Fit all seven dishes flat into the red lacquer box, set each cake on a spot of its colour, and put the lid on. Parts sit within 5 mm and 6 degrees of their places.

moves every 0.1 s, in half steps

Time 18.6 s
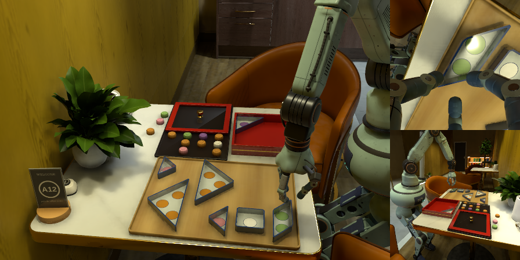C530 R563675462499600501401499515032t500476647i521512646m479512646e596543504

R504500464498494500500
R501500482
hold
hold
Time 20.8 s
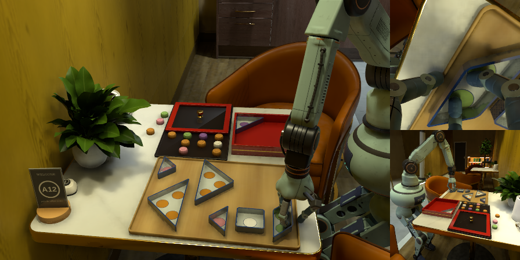C530 R564692458499600500401500513032t500476646i521512646m479512646e588554495

hold
Ri496497500m504497500
Ri496498500m504498500
Ri496498500m504498500
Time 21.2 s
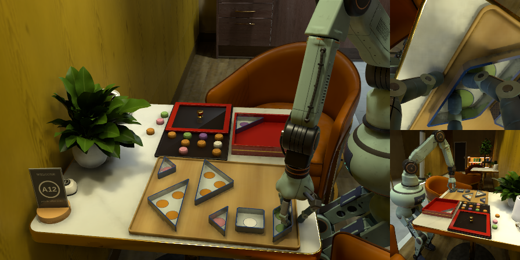C530 R564692458499600500401500513024t500476646i516509647m484509647e588554495

Ri496498500m504498500
Ri496498500m504498500
Ri496498500m505497500
Ri495497500m505497500
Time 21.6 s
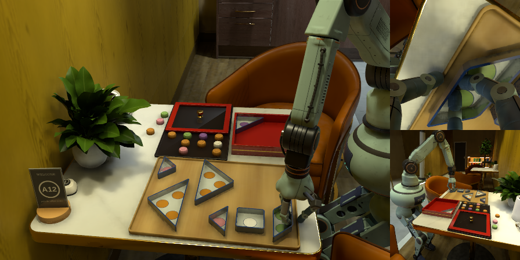C530 R564692458499600500401500513018t500476646i512507647m489507647e588554495

Ri495497500m505497500
Ri495497500m505497500
Ri495497499m505497499
Rt500503499i496498497m504498497
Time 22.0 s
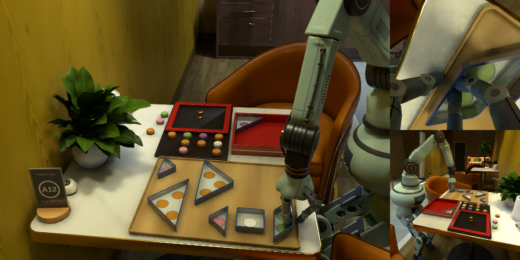C530 R564692458499600500401500513010t500476646i507503647m493503647e588554495

Rt500506498i493496495m507496495
Rt500506498m507497495
Rt500506498i492497496m508497496
Rt500504499i491497496m509497496
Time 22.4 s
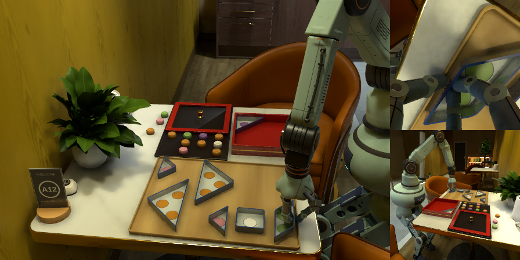C530 R564692458500600500401500513005t500481645i506501645m494501645e588554495

Rt500505499i490497495m510497495
Rt500505498i489496494m511496494
Rt500506498i488496493m512496493
Rt500506497m513496492
Rt500507497i487496492m514496492
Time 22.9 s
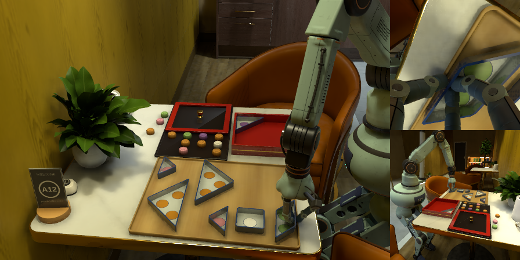C530 R564692458500600500401500513004t500482645i506499645m495499645e588554495

Rt500508496i486496491m514496491
Rt500509496i485496490m515496490
Ri484495490m516495490
Rt500510495i483495489m517495489
Rt500511495i482495488m518495488
R496498499t500512494i481494487m519494487
R496496499t500513494i480494487m520494487
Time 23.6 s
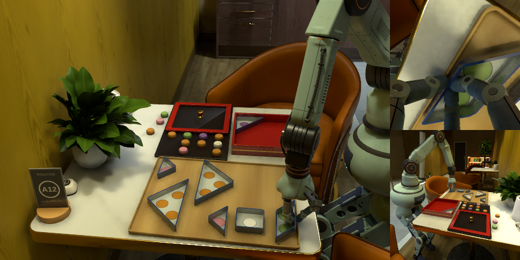C530 R564692458500600500401500513003t500483644i505498644m495498644e588554495

R496492499t500513494i479493486m521493486
R496488499t500514494i478493485m522493485
R498486500t500513493i477491483m523491483
R500484500t500514493i476490482m524490482
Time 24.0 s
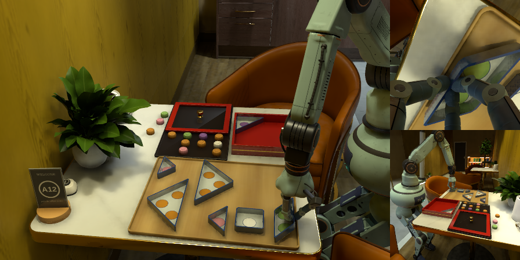C530 R563690458499600500401499513001t500485644i505499645m495499645e589553495

R500482502t500515492i475490481m525490481
R498482502i474489480m526489480
R498486500t500516491i473489479m527489479
R500490500i473488479m527488478
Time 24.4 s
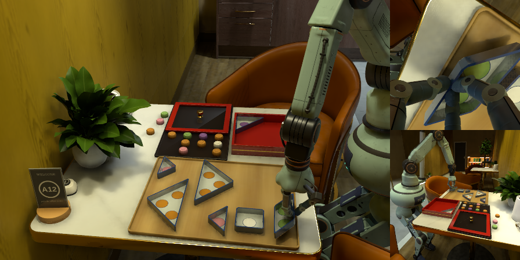C530 R563686458499600500401499513001t500485644i505499645m495499645e590551497

R500494500
hold
hold
R500492502
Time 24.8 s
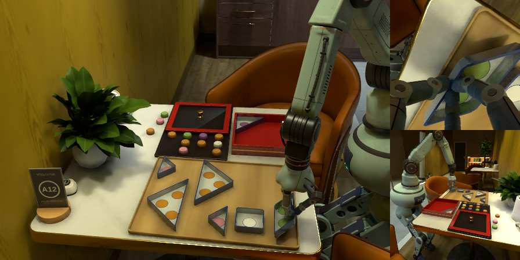C530 R563686458499600500401499513001t500485644i505499645m495499645e591550497

R499484506502500502500
R498474510
R498470514499500504500
R494470533
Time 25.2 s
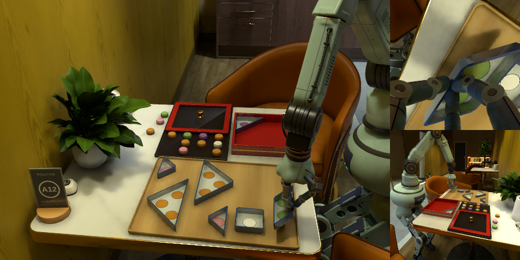C530 R563681460497600500401497513001t500485644i505499645m495499645e593547500

R492476557500500502500
R489486575502500502500
R485494585502498502500
R485498585502498502500
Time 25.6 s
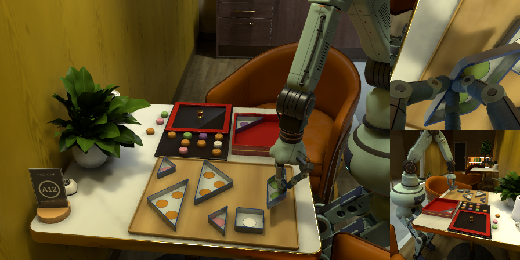C530 R560677476496600500401496513001t500485644i505499645m495499645e595542510

R487500583501500504500
R489500587
R488500589500500502500
R486500589502498502500
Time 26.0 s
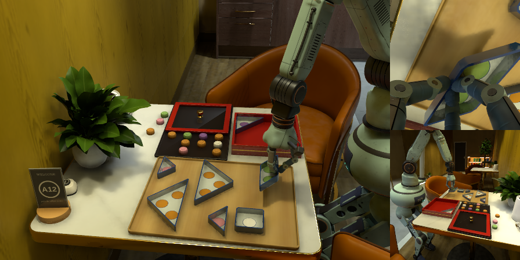C530 R557678497494600499401494512001t500485644i505499645m495499645e595539520

R484500589501498504500
R485500587
R484498589502500502500
R489498587502500502500
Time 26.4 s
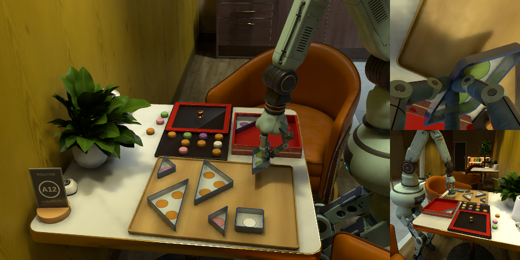C530 R554678516492600499401492511001t500485644i505499645m495499645e596538529

R489498583501500504500
R487496587
R485496587502500502500
R485498585501498504500
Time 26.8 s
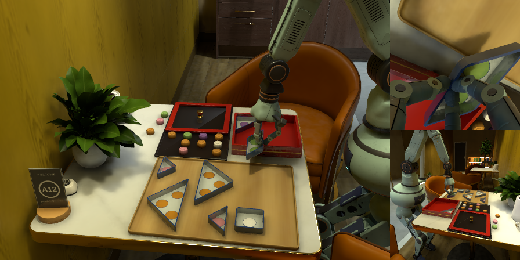C530 R551677535489599499401490511001t500485644i505499645m495499645e597537537

R485498587
R485498587502500502500
R485500585502500502500
R485500585
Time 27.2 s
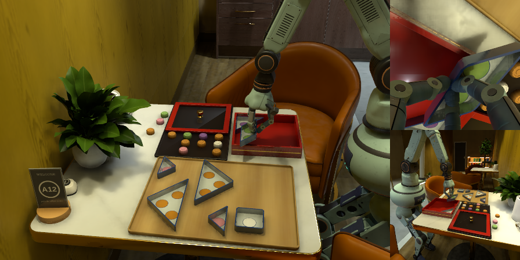C530 R548677553487599499401488511001t500485644i505499645m495499645e596538545

R488500581502500502500
R491506565501500504500
R495514542
R499518520502500502500
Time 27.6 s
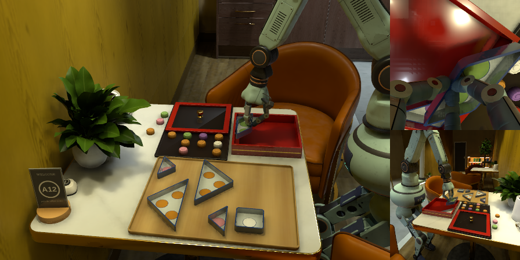C530 R546679565486599499402486510001t500485644i505499645m495499645e594541551

R501516504502500502500
R502508500502500502500
hold
hold
hold
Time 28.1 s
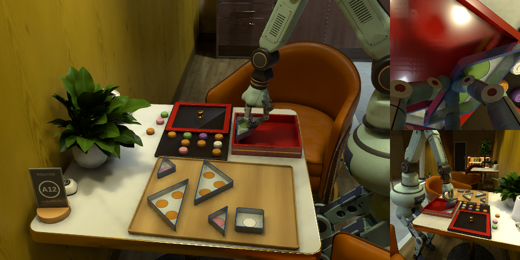C530 R546681566484599500402484510001t500485644i505499645m495499645e593542551

R500504500
R498508500500500502500
R498514500
R500518500
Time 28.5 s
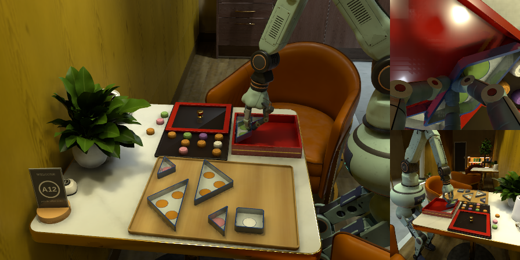C530 R546683566484599500402484510001t500485644i505499645m495499645e592543552

R500522500
R500526502
R498526502500500502500
R498520500
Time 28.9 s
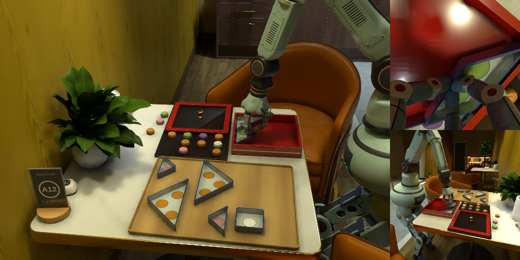C530 R545689566483599500402483510001t500485644i505499645m495499645e588546554

R500514500
R500510500
hold
hold
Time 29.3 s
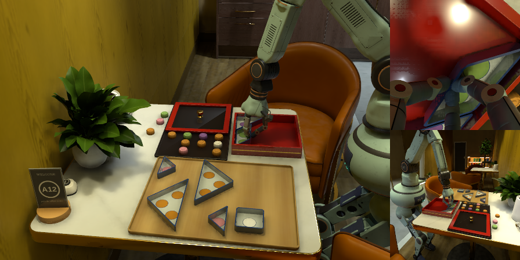C530 R545691566483599500402483510001t500485644i505499645m495499645e586548554

hold
R498500500
R496500499
R494500499
R492502501
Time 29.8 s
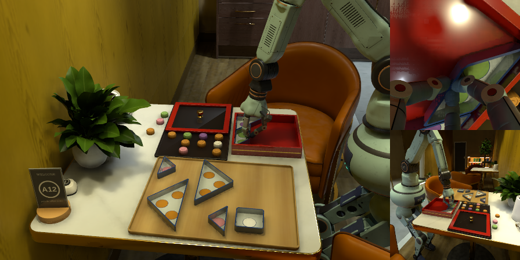C530 R544691566483599500402483510001t500485644i505499645m495499645e585548554

hold
R498502500
Ri473489478
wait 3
R500502502
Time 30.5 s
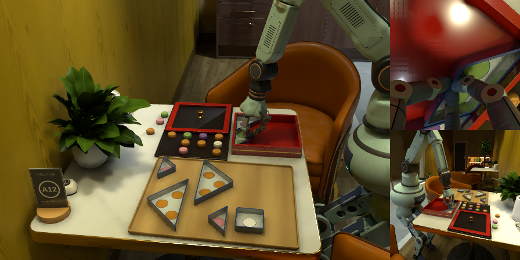C530 R544691566483599500402483510001t500485644i505499645m495498645e585549554

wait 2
Ri473489479m527489479
Rt500511495i482494487m518494487
Rt500501500i500504497m500504497
Rt500493502i513511501m487512501
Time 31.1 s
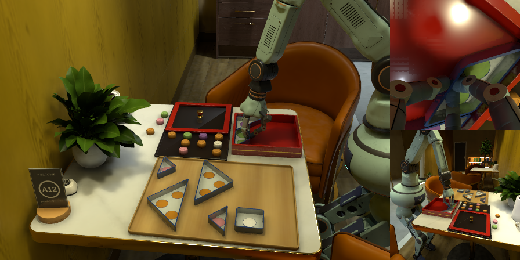C530 R544691566483599500402483510003t500485644i507501644m494501644e585549555

Rt500492503i514511502m486512502
Rt500492503
Rt500497501
hold
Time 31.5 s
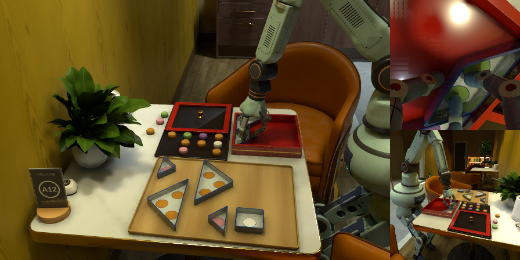C530 R544691566483598500402483510029t500477647i520511647m481512646e585549555

Rm499500500
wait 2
R500494498
R500484498500502498500
R502474500
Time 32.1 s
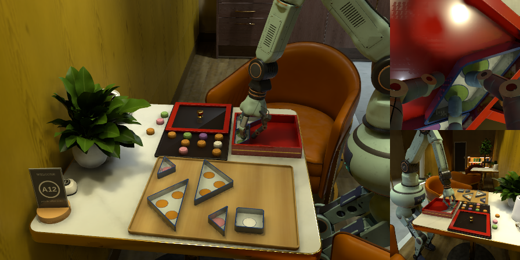C530 R544690566483599500402483511029t500477647i520511647m481511646e586548554

R502466500501500496500
R501456494501498496500
R499452484501496496500
R491462458501492496500
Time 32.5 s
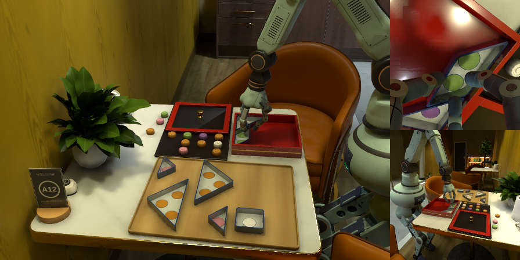C530 R544681564485599500402486510029t500477647i520511647m481511646e592542551

R481474434501488496500
R474486416503484496500
R471494410502482498500
R470500407500480498500
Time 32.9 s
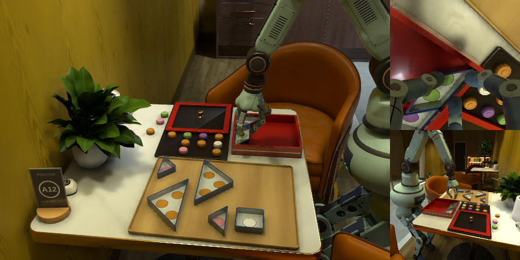C530 R540677550488599501401488500029t500477647i520511647m481511646e592541543

R469500409501482496500
R472498408501482496500
R473498410500482498500
R473498410500482498500
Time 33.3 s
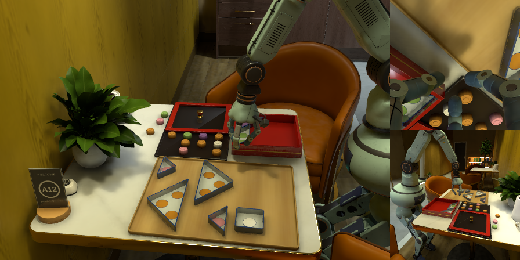C530 R533677528490600501402490484029t500477647i520511647m481511646e588543534

R473500410501482496500
R472500408501480496500
R472500408498480498500
R471498410498482498500
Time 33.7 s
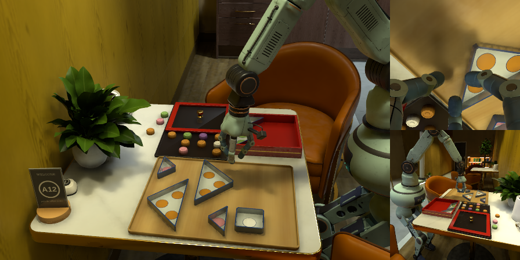C530 R527677508493600500405493470029t500477647i520511647m481511646e584547525

R469498409500482498500
R467500409500482498500
R467500409500482498500
R471500412498482498500
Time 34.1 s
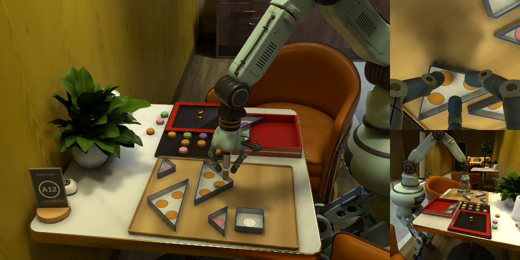C530 R520676488495600501410496457029t500477647i520511647m481511646e579553515

R473498412498482498500
R471498410500482498500
R471500412500482498500
R473500420498484498500
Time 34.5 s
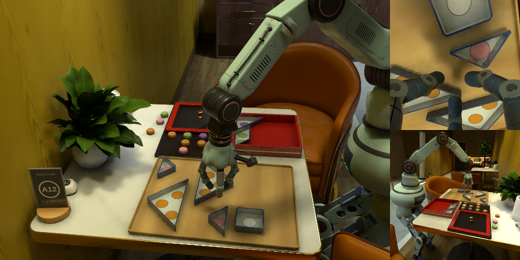C530 R514676468497600500416498445029t500477647i520511647m481511646e575562505

R481500436498486498500
R486500453498490498500
R490502466500494498500
R493502483500496498500
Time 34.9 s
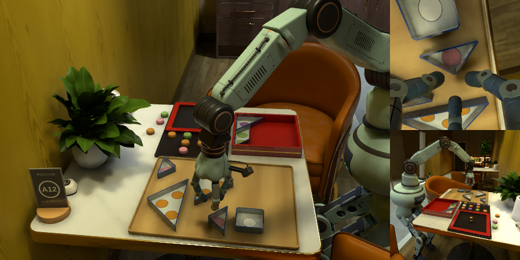C530 R511676458499600500420499439029t500477647i520511647m481511646e573568499

hold
hold
hold
R500510498
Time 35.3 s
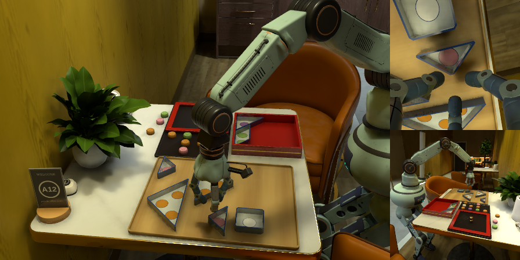C530 R511676456500600500421500438029t500477647i520511647m481511646e573569498

R499522496
R497532495
R495538495
R497546495500502500500
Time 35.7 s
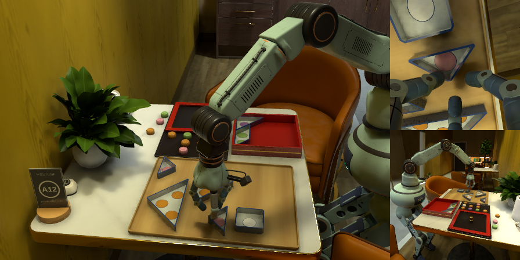C530 R510683455500600500421500438029t500477647i520511647m481511646e571573497

R497546495
R498538498
R502524502
R502514502
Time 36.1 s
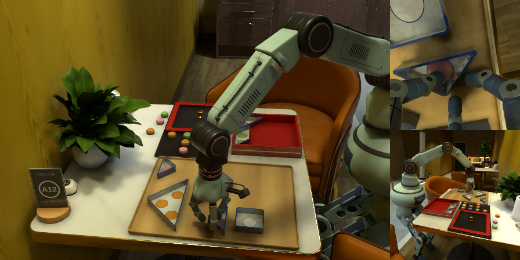C530 R510691455500600500421500439029t500477647i520511647m481511646e569578495

R500510500
R498506500
hold
hold
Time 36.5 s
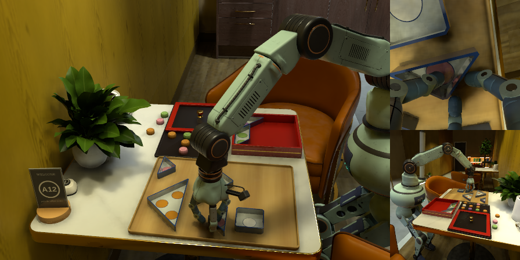C530 R510692455500600500421500439029t500477647i520511647m481511646e568579495

hold
Rt500505500i495498500m504498500
hold
Rt500505500i495498500m504498500
Rt500505500i495497500m504497500
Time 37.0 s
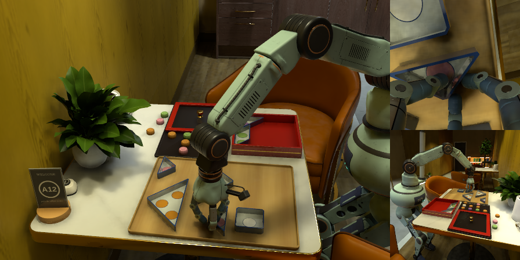C530 R510692455500600500421500439019t500482647i515509647m484509646e568579495

Rt500505500i496497500m504497500
Rt500505500i495497500m504497500
Rt500505500i495497500m504498500
Rt500505500i495497500m504498500
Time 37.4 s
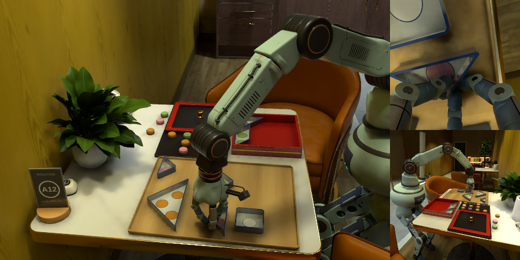C530 R510692455500600500421500439008t500488647i510506647m489506647e568579495

Rt500505500i495497500m505498500
Rt500500499i494496499m505497500
Rt500506497i493495496m505496497
Rt500515492i484489488m515490489
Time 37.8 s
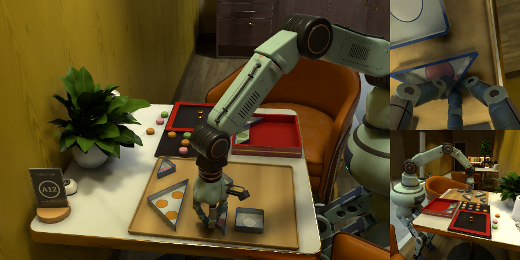C530 R510692455500600500421500439003t500489647i506504648m492505647e568579495

Rt500523486i476485479m523486481
Rt500525484i474483476m525485478
Ri475483477m524485479
R500496500i475483478m525485479
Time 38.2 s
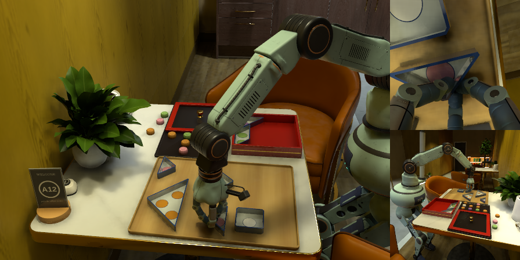C530 R510692455500600500421500439000t500491646i505504646m494504645e568579495

R500488500t500523485
R502476500
R502468500
R504458503
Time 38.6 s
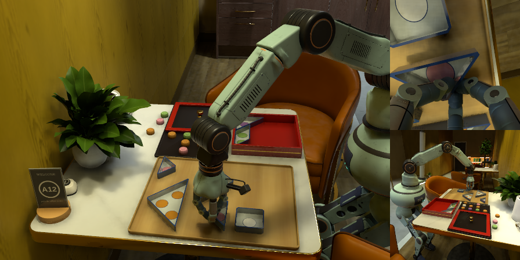C530 R510688455500600500421500439000t500491646i505504646m494504645e570576496

R507448507500498500500
R516448527500490500500
R529468556500480500500
R539484578500472500500i476482478
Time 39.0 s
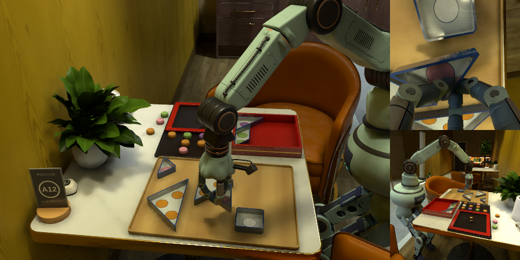C530 R515678464499600500427499431000t500491646i505504646m494504645e574566501

R544496585500470498500
R547498590500468498500
R548498588502470500500
R550500588502470500500
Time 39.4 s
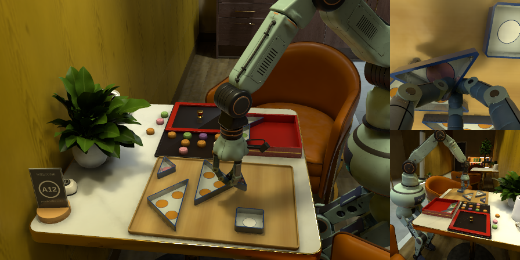C530 R525678483499600499446499416000t500491646i505504646m494504645e579555512

R550500588502468498500i474484477
R548500588502468498500
R547500590500468498500
R546498585500470498500
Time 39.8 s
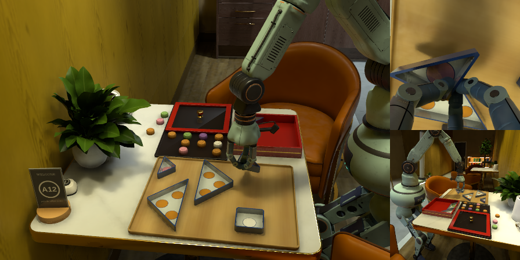C530 R534678500499600499465499406000t500491646i504504646m494504645e584547522

R548498586502470498500
R548498586502470498500
R546498583502470500500
R548498586502468500500
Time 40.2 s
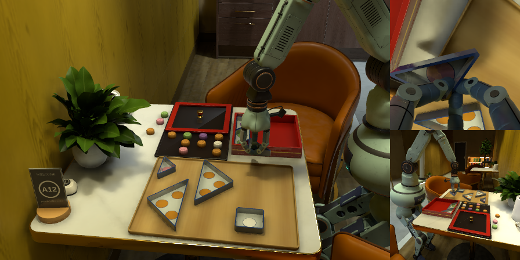C530 R546677521499600499490499401000t500491646i504504646m494504645e590541531

R550500588502468498500
R551500590502468498500
R550500588500468498500
R548498588500470500500
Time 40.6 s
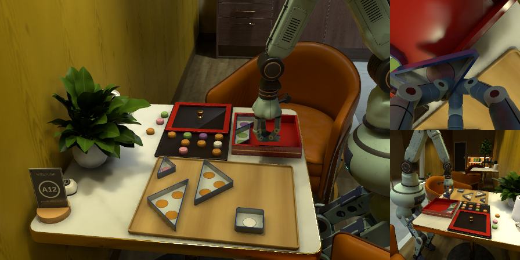C530 R556677538500600499511499401000t500491646i504504646m494504645e596538539

R546500587502470500500
R544500585502468498500
R548500586502468498500
R548498588502468500500
